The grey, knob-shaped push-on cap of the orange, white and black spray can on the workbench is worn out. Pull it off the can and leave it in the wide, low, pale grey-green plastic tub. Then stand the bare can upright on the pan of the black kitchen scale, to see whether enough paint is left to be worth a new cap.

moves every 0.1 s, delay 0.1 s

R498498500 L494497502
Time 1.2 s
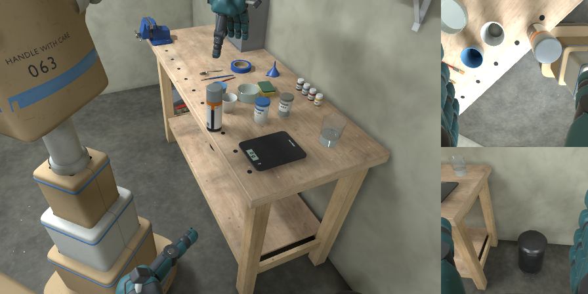C541 R497647323584522550550504414156t500404681i543593684m514593684r486593684l457593684e369629329 L509616529501600500462501407156t500597680i543407683m514407683r486407683l457407683e440537575

R498496499 L494494502
R498489499e505490500 L495487502e500494501
R499481499e505482501 L494480502e500488502
R499478499e506478501 L494478502e500487503
R498484500e506482501 L494482502e501494503
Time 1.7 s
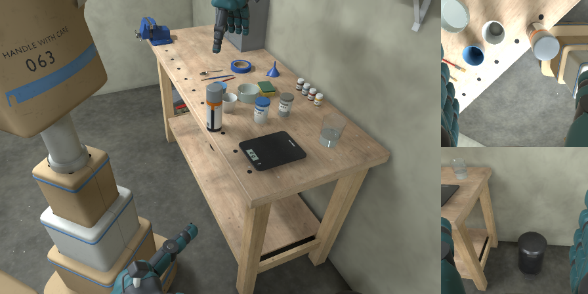C541 R497641322584522550550504414156t500404681i543593684m514593684r486593684l457593684e369623329 L509609529500600500462501407156t500597680i543407683m514407683r486407683l457407683e440531575

R498491500e505490501 Le501501503
Re505497501 L495496502
hold
L495496502
hold
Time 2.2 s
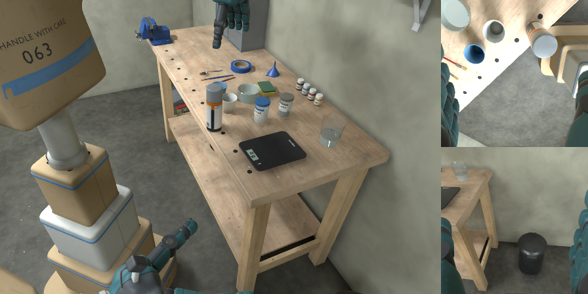C541 R497639323584522550550504414156t500404681i543593684m514593684r486593684l457593684e369621329 L509607529500600500463500407156t500597680i543407683m514407683r486407683l457407683e440531576

hold
L494498502500500499500
L495503504501499498500
L496510507503498497500
L497516509504497495500
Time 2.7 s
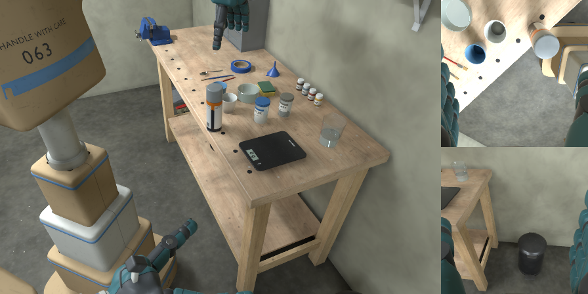C541 R497639322584522550550504414156t500404681i543593684m514593684r486593684l457593684e369621329 L509610530502600503464503407156t500597680i543407683m514407683r486407683l457407683e440530576

L497522510505496494500
L497526510506496492500
L497529509505496490500
L495530507504496489500
L494529503503497487500
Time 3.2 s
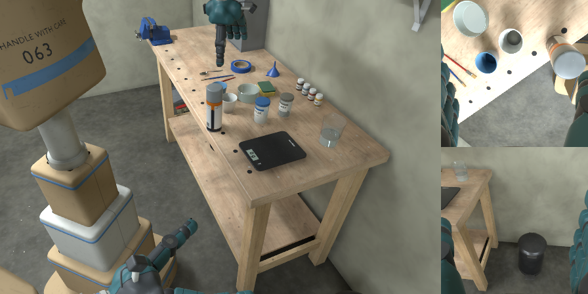C541 R497639323584522550550504414156t500404681i543593684m514593684r486593684l457593684e369621329 L510628535519597513473518405156t500597680i543407683m514407683r486407683l457407683e438538579

L493528498501498486500
L491525493498499486500
L488522488495499486500
L486517483493500487500
L484512479492501488500
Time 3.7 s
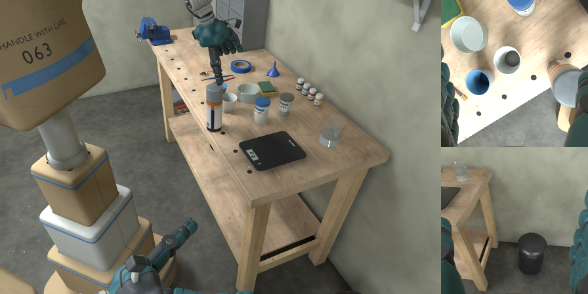C541 R497639323584522550550504414156t500404681i543593684m514593684r486593684l457593684e369621329 L507641529541591508479518404156t500597680i543407683m514407683r486407683l457407683e431546582

L483508477491502489500
L482504477490502491500
L483501478490502493500
L484499480491502494500
L486498484493501495500
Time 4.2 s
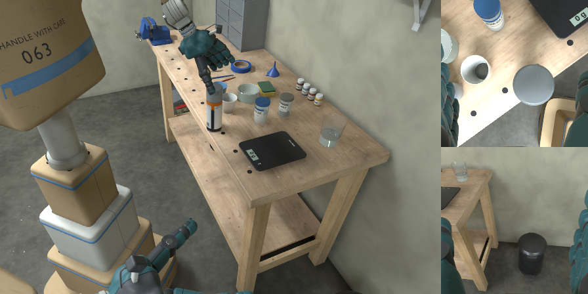C541 R497639322584522550550504414156t500404681i543593684m514593684r486593684l457593684e369621329 L498644516555583490477504403156t500597680i543407683m514407683r486407683l457407683e423552585

L489497489495501497500
L493497493497501499500
hold
hold
hold
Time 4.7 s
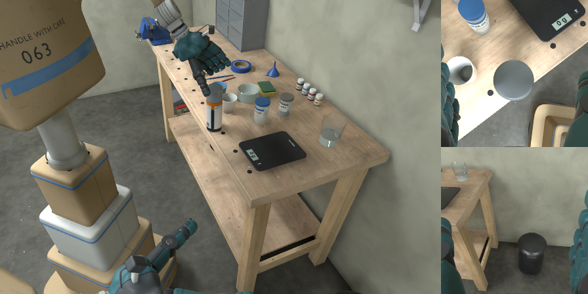C541 R497639322584522550550504414156t500404681i543593684m514593684r486593684l457593684e369621329 L497644513557581486476500403156t500597680i543407683m514407683r486407683l457407683e420554586

hold
hold
hold
L499503502t500495500i500505500m500505500r500505500l500505500
L500510503t500489500i500511500m500511500r500511500l500511500
L501518503t500488500i500512500m500512500r500512500l500512500
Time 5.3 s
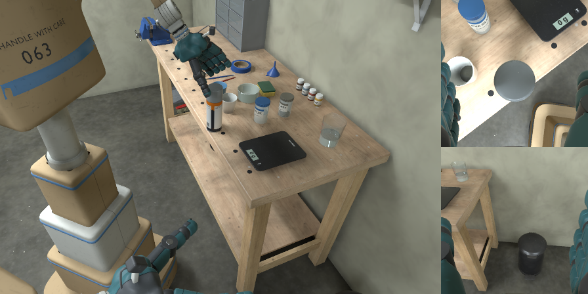C541 R497639322584522550550504414156t500404681i543593684m514593684r486593684l457593684e369621329 L497648513557581487476500403150t500590681i543414684m514414684r486414684l457414684e416563587

L501521502t500490500i500511500m500511500r500511500l500511500
L499519501t500490499i500511500m500511500r500511500l500511500
L499513500t500490500i500511500m500511500r500511500l500511500
L499508500t500490500i500511500m500511500r500511500l500511500
L499504500t500490500i500511500m500511500r500511500l500511500
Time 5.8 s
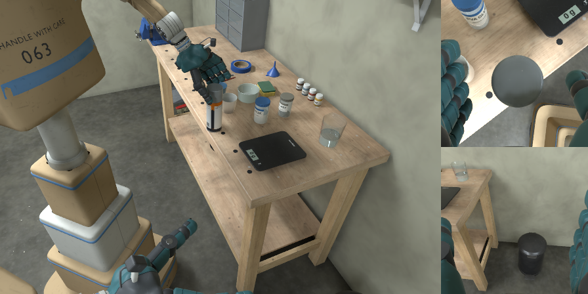C541 R497639322584522550550504414156t500404681i543593684m514593684r486593684l457593684e369621329 L498657514557581486476500403119t500576681i543431684m514431684r486431684l457431684e403587582

L499501500t500490500i500511500m500511500r500511500l500511500
Lt500490500i500511500m500511500r500511500l500511500
Lt500490500i500511500m500511500r500511500l500511500
Lt500490500i500511500m500511500r500511500l500511500
Lt500490500i500511500m500511500r500511500l500511500
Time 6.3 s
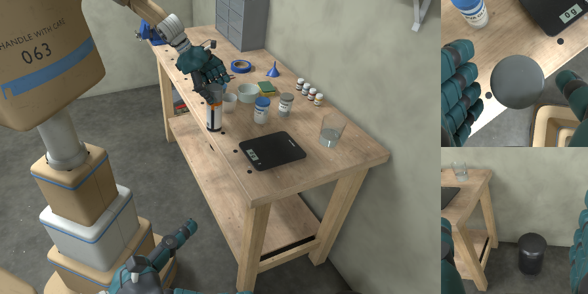C541 R497639322584522550550504414156t500404681i543593684m514593684r486593684l457593684e369621329 L498657514557581486476500403092t500564681i543446684m514446684r486446684l457446684e403589581

Lt500490500i500512500m500512500r500512500l500512500
Lt500490500i500512500m500512500r500512500l500512500
Lt500490500i500512500m500512500r500512500l500512500
Lt500489499i500511499m500511499r500511499l500511499
Lt500489499i500506499m500506499r500506499l500506499
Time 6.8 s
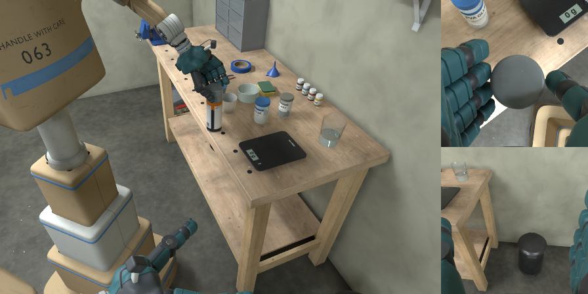C541 R497639322584522550550504414156t500404681i543593684m514593684r486593684l457593684e369621329 L498657514557581486476500403062t500551681i543463684m514463684r486463684l457463684e403589581

L498497501t500498500i500501500m500501500r500501500l500501500
L497496501t500492499i500503499m500503499r500503499l500503499
Lt500483497i500508498m500508498r500508498l500507498
Lt500476495i500511498m500511498r500511498l500511498
Li500510498m500510498r500510498l500510498
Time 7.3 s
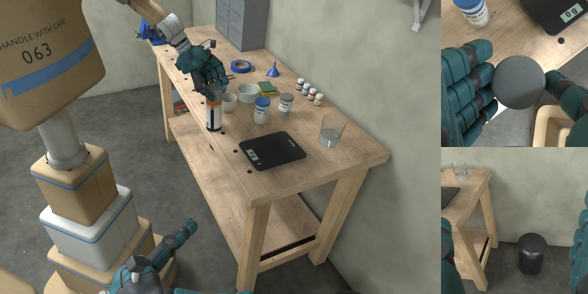C541 R497639323584522550550504414156t500404681i543593684m514593684r486593684l457593684e369621329 L498657514557581487476500403058t500549680i543465683m514465683r486465683l457465683e403587582

Lt500476495i500511498m500512498r500512498l500511498
hold
R499499501t500502500i500498500m500498500r500498500l500498500 L499496499
R502501510500498499500t500507500i500493500m500493500r500493500l500493500 L499492498
R506504521500496499500t500511500i500488500m500488500r500488500l500488500 L500487496
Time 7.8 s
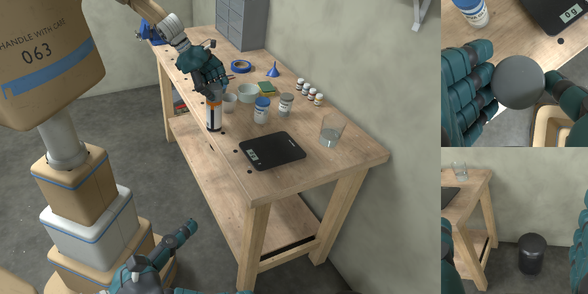C541 R498639324583522551551504414156t500407681i543590684m514590684r486590684l457590684e370621330 L498656514557581486476500403057t500548680i543465684m514465684r486465684l457465684e404586582

R512507534501494498500t500511500i500489500m500489500r500489500l500489500 L506483488499502500500
R516510545501492498500t500510499i500489500m500489500r500489500l500489500 L513480478499505500500
R517511550500491498500t500509499i500489500m500489500r500489500l500489500 L519483467500507499500
R516510550500491498500t500509499i500490499m500490499r500490499l500490499 L522488460500508499500
R515509550501491498500t500510499i500491499m500491499r500491499l500491499 L522491455499508500500
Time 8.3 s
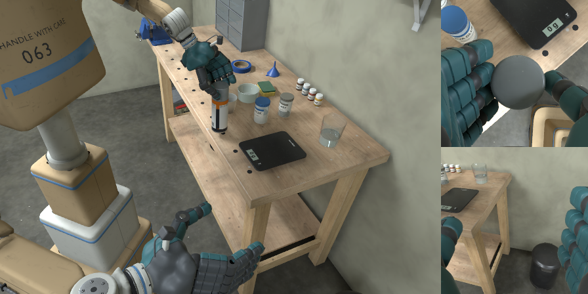C541 R506645348576518562563503422125t500422681i543572684m514572684r486572684l457572684e381627342 L506649501556581481468500405057t500548680i543465684m514465684r486465684l457465684e412601574

R514509550501491499500t500509500i500496500m500496500r500496500l500496500 L522492454499509500500
R513509550500492499500t500504500i500497500m500497500r500497500l500497500 L521491454500509499500
R513508550500492498500t500501500 L521489455500508499500
R513507551500492499500t500505500i500496500m500496500r500496500l500496500 L519486455499508500500
R513506551500492499500t500500499i500499500m500499500r500499500l500499500 L518484456499508500500
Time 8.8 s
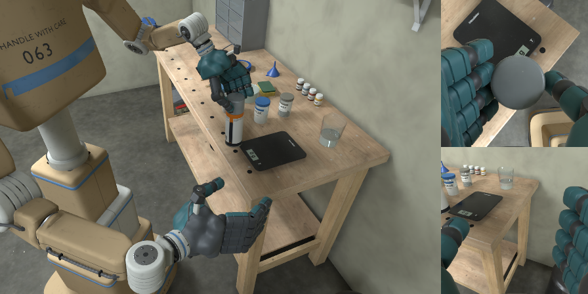C541 R516651379565515575575501434110t500429681i543566683m514566683r486566683l457566683e394629357 L520644473551581471451500413057t500548680i543465684m514465684r486465684l457465684e427627543

R512507552500492499500t500506500i500497500m500497500r500497500l500497500 L516481456499508500500
R511507552500492499500t500501500i500501500m500501500r500501500l500501500 L515478456500509500500
R511506550499493500500 L514476456500508500500
R509505547499494500500t500499500 L512475455500508500500
R506503535500495500500 L510474456499508499500
